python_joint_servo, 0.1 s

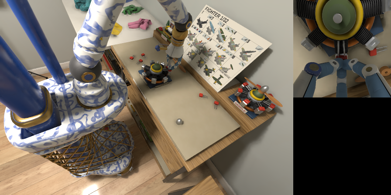R joints 5 22 7 109 -4 47 -27, 492 8 939, 2 -1 -100, 84 54 1, 0, tips 0 -5 146, 2 6 146, -10 5 148. Torso joints 519. Base. Camera 37 -445 1451, 35 49 -80, 88 -47 10
arm.servo_j([0.080, 0.389, 0.126, 1.910, -0.076, 0.826, -0.480])
arm.gripper.move(0.000)
arm.move_thumb(0.000, -0.005, 0.146)
arm.move_index(0.002, 0.006, 0.146)
arm.move_middle(-0.010, 0.005, 0.148)
torso.move(0.519)
base.move(0.000, 0.000, 0.000)

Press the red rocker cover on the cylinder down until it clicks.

arm.servo_j([0.076, 0.408, 0.126, 1.931, -0.074, 0.806, -0.473])
arm.move_thumb(0.000, -0.001, 0.144)
arm.move_index(-0.003, -0.002, 0.142)
arm.move_middle(0.003, -0.002, 0.142)
torso.move(0.517)
base.move(0.000, 0.000, 0.001)
